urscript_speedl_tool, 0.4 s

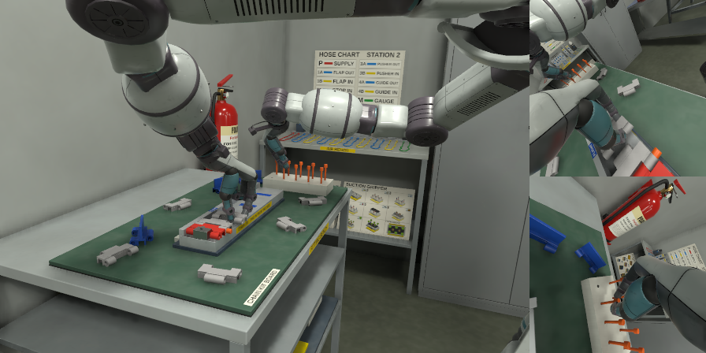R 71 319 1406, 41 90 13, -31 0 95, 0, tips 22 44 153, 24 74 155, 8 54 93. L -60 355 986, 0 100 0, -70 0 -72, 9, tips 22 -36 153, 24 -77 155, 9 -54 83. Base. Camera 424, 0 25 97, 100 -2 0

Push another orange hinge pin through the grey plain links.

speedl(in_tool([0.001, 0.001, 0.000, 0.00, 0.00, 0.00]), a=5) # right
rq_move(255) # right
set_thumb([0.000, 0.014, -0.005]) # right
set_index([0.000, -0.012, -0.005]) # right
set_middle([0.001, -0.001, -0.010]) # right
speedl(in_tool([0.001, 0.001, -0.001, -0.09, 0.00, 0.00]), a=5) # left
rq_move(230) # left
set_thumb([-0.001, 0.009, 0.001]) # left
set_index([-0.001, -0.008, 0.001]) # left
set_middle([0.000, 0.000, 0.000]) # left
set_base([0.000, 0.000, 0.000])
